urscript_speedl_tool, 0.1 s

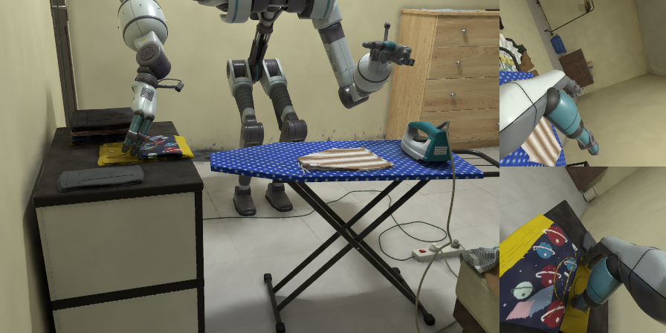R -327 410 1249, -41 91 -10, 21 -1 -98, 80, tips 21 8 153, 30 108 155, 6 108 154. L 460 178 1580, -66 -14 -74, -72 -16 68, 119, tips 21 13 152, 30 -130 154, 6 -130 154. Camera 1082, 1 36 93, 100 -2 0

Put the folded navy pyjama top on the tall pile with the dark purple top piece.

speedl(in_tool([0.045, -0.004, -0.021, 0.00, 0.00, 0.00]), a=5) # right
rq_move(84) # right
set_thumb([0.000, 0.000, 0.000]) # right
set_index([0.000, 0.000, 0.000]) # right
set_middle([0.000, 0.000, 0.000]) # right
speedl(in_tool([0.000, 0.000, 0.000, 0.00, 0.00, 0.00]), a=5) # left
rq_move(0) # left
set_thumb([0.000, 0.000, 0.000]) # left
set_index([0.000, 0.000, 0.000]) # left
set_middle([0.000, 0.000, 0.000]) # left
